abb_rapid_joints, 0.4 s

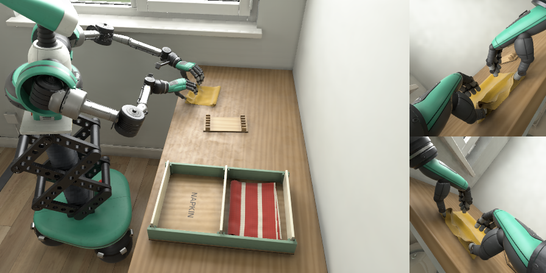R joints 71 14 -90 89 -11 -69 91, 610 78 37, 58 6 -82, 81 9 58, 38, tips 15 20 124, 21 74 125, 4 74 125, -13 74 121, -28 77 110. L joints 71 51 -80 75 -21 22 89, 659 165 36, 39 -43 -81, -54 61 -58, 41, tips 15 -19 124, 21 -75 125, 4 -75 125, -13 -75 122, -28 -78 109. Torso joints 212. Base. Camera 341 -1290 975, 19 73 -66, 97 -24 0
T_ROB_R: MoveAbsJ [70.8,14.5,-89.6,89.1,-11.4,-69.1,90.7], vmax, fine, tool0;
T_ROB_R: g_MoveTo 38.5;
T_ROB_R: Set_thumb [14.7,20.2,124.2];
T_ROB_R: Set_index [21.1,73.7,125.1];
T_ROB_R: Set_middle [3.9,73.7,124.8];
T_ROB_R: Set_ring [-12.7,74.3,121.5];
T_ROB_R: Set_little [-27.8,76.7,109.7];
T_ROB_L: MoveAbsJ [70.8,50.6,-79.9,75.0,-20.8,22.2,89.5], vmax, fine, tool0;
T_ROB_L: g_MoveTo 41.0;
T_ROB_L: Set_thumb [14.8,-19.0,124.2];
T_ROB_L: Set_index [21.1,-75.0,125.0];
T_ROB_L: Set_middle [3.7,-75.0,125.3];
T_ROB_L: Set_ring [-12.7,-75.3,121.5];
T_ROB_L: Set_little [-27.6,-78.0,109.4];
Set_torso [212.2];
Set_base [0.0,0.0,0.0];

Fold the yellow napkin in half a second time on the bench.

T_ROB_R: MoveAbsJ [70.2,14.0,-89.6,90.7,-11.9,-71.2,90.4], vmax, fine, tool0;
T_ROB_R: g_MoveTo 44.6;
T_ROB_R: Set_thumb [14.8,17.1,124.2];
T_ROB_R: Set_index [21.0,76.6,125.1];
T_ROB_R: Set_middle [4.0,76.7,124.8];
T_ROB_R: Set_ring [-12.6,77.1,121.4];
T_ROB_R: Set_little [-27.8,79.1,109.6];
T_ROB_L: MoveAbsJ [70.0,53.3,-79.6,78.5,-20.6,21.5,89.3], vmax, fine, tool0;
T_ROB_L: g_MoveTo 43.6;
T_ROB_L: Set_thumb [14.9,-17.8,124.2];
T_ROB_L: Set_index [21.0,-75.8,125.0];
T_ROB_L: Set_middle [3.7,-75.8,125.3];
T_ROB_L: Set_ring [-12.7,-76.0,121.5];
T_ROB_L: Set_little [-27.6,-78.7,109.3];
Set_base [-0.1,0.0,0.0];
